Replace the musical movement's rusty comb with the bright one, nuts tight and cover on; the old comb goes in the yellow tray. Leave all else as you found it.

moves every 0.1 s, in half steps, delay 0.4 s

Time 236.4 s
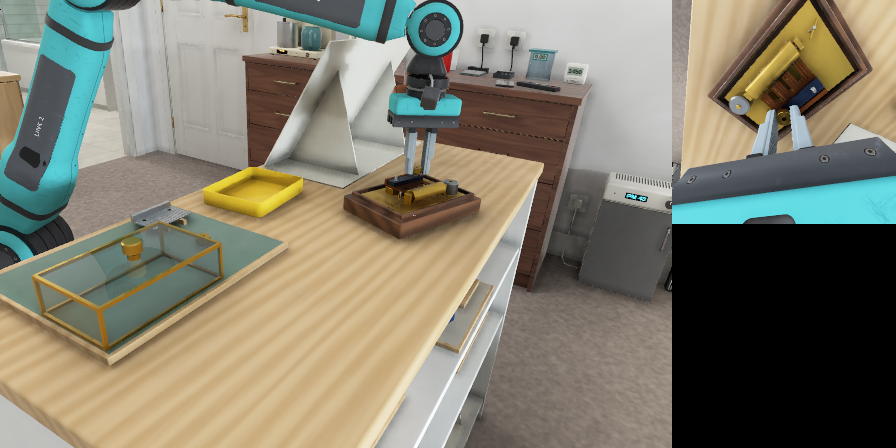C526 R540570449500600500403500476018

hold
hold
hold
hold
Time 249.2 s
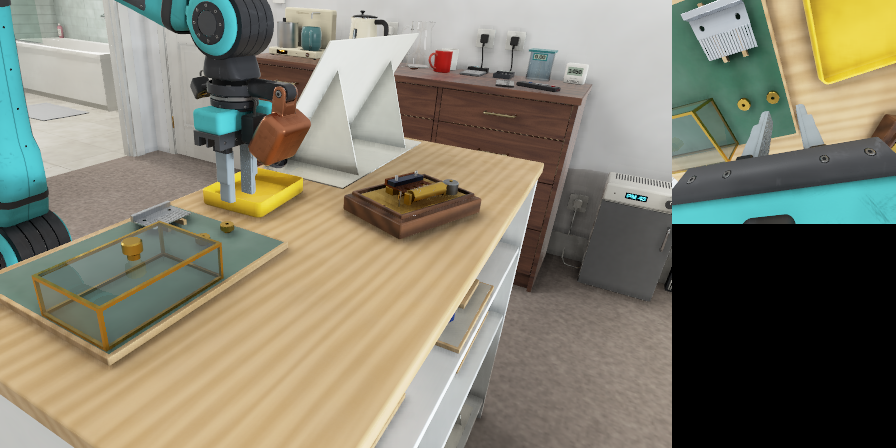C526 R471569411500600500552500585033

R641504575502522499500
R643504576502522499500
R642504580501522499500
R634500576501522499500
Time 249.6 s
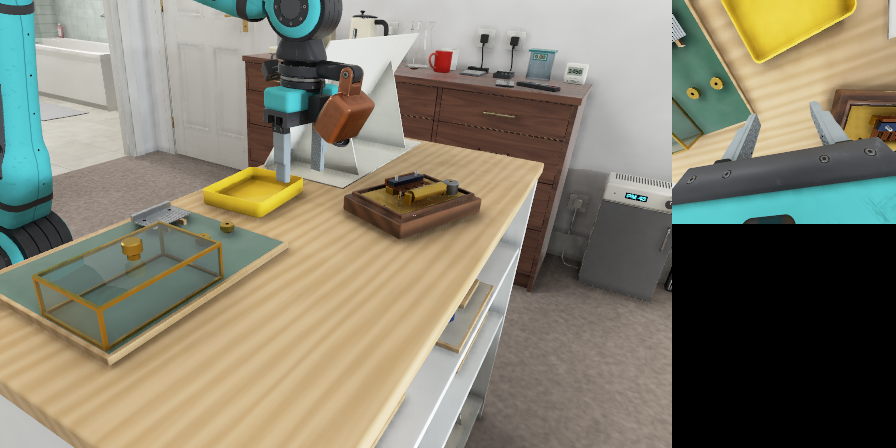C526 R494565423499600499562501578074

R621498568501520499500
R588498546501514499500
R556504524500508497500
R525504508
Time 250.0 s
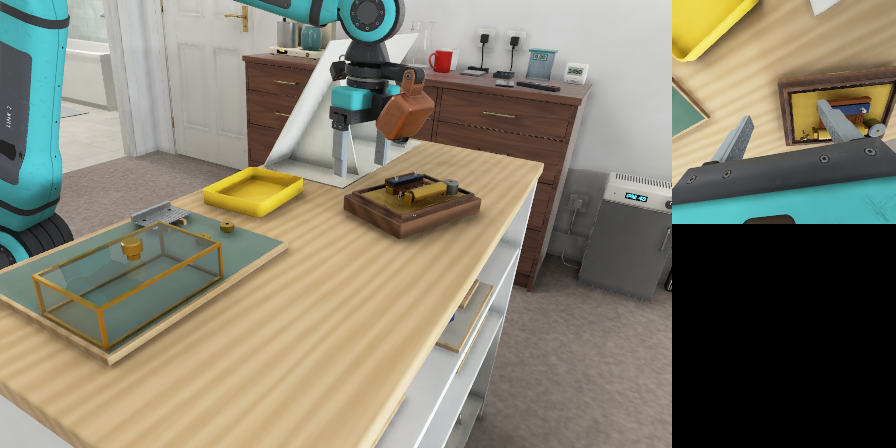C526 R517566436499600500571501570086

hold
R503500497
hold
hold
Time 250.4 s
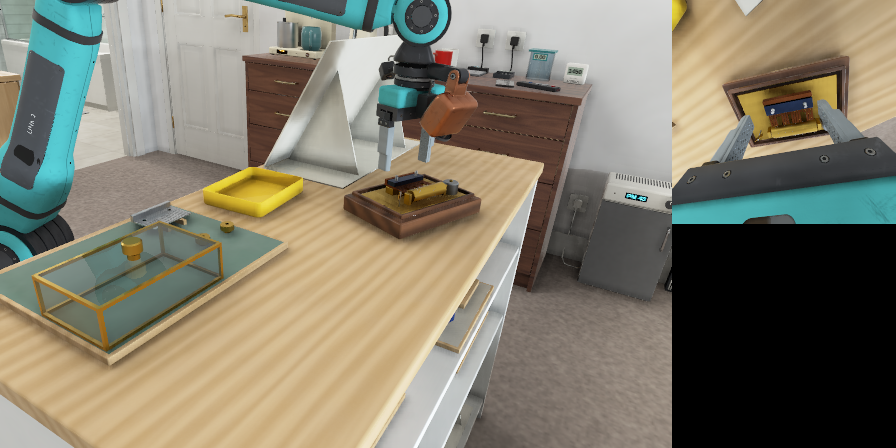C526 R534566445500600500577500563086

R497498497
hold
hold
hold
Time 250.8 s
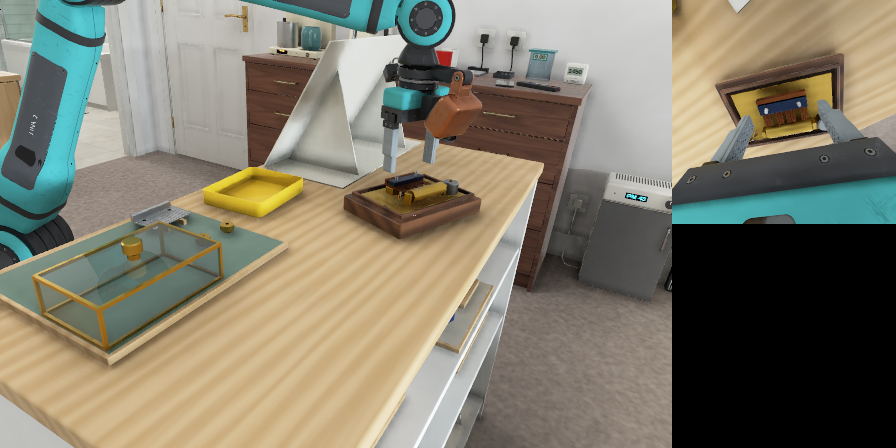C526 R536567445500600500578500563086

hold
R497496497
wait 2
R498500499
R498504499500502500500
R500512497
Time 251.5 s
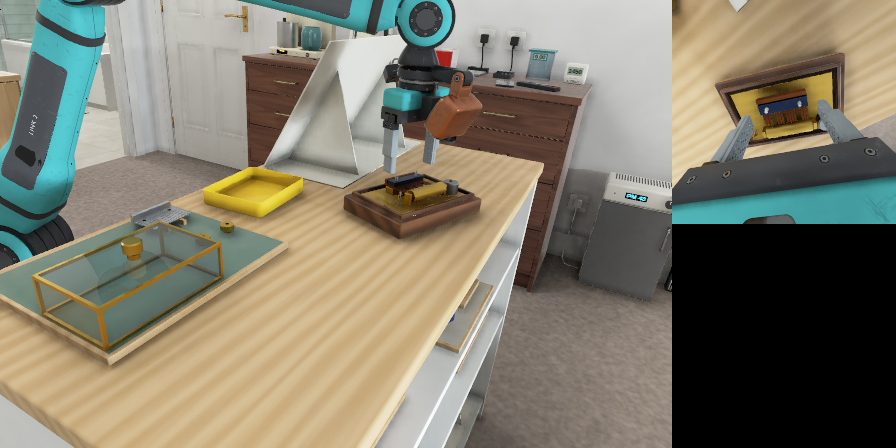C526 R536567445500600500578500563086

R500520497
R500524497
R497526498
R496520499
